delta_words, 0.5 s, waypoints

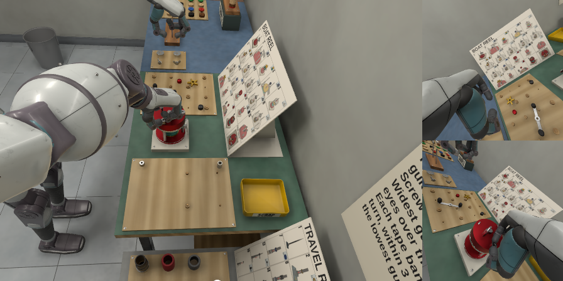R -91 621 552, 1 100 0, 80 -1 61, 1, tips 24 41 132, 27 72 133, 9 54 91. L -102 539 902, 0 100 -1, -100 0 -7, 13, tips 24 -35 134, 26 -81 135, 9 -54 93. Base. Camera 728, 6 78 62, 100 -8 0

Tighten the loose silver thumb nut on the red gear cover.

R left 1 down 1 cw 20 close 1t502518493i503486493m500500492 L right 0 open 1t500501500i500499500m500500499 B500500500
